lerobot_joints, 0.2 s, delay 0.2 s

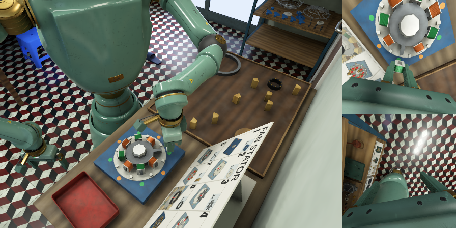R joints 65 68 -123 115 -156 51 -90, 247 -349 664, 0 0 -100, -50 -87 0, 110. L joints 75 12 -71 81 107 -123 -4, 516 40 893, 0 0 -100, -94 34 0, 23. Torso joints 306. Base. Camera 863 -155 1491, -57 33 -75, 48 88 1
{"right_j1.pos": 65.2, "right_j2.pos": 68.0, "right_j3.pos": -123.1, "right_j4.pos": 114.6, "right_j5.pos": -156.0, "right_j6.pos": 51.4, "right_j7.pos": -89.5, "right_grip.pos": 100, "left_j1.pos": 74.6, "left_j2.pos": 12.4, "left_j3.pos": -70.8, "left_j4.pos": 81.2, "left_j5.pos": 107.2, "left_j6.pos": -123.0, "left_j7.pos": -4.2, "left_grip.pos": 21, "t1.pos": 306.1, "forward.pos": 0.0, "left.pos": 0.0, "turn_left.pos": 0.0}

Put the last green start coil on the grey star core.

{"right_j1.pos": 65.2, "right_j2.pos": 68.0, "right_j3.pos": -123.1, "right_j4.pos": 114.5, "right_j5.pos": -155.9, "right_j6.pos": 51.4, "right_j7.pos": -89.6, "right_grip.pos": 100, "left_j1.pos": 72.9, "left_j2.pos": 11.1, "left_j3.pos": -71.1, "left_j4.pos": 80.2, "left_j5.pos": 104.0, "left_j6.pos": -121.2, "left_j7.pos": -5.2, "left_grip.pos": 12, "t1.pos": 306.1, "forward.pos": 0.2, "left.pos": -0.1, "turn_left.pos": 0.0}
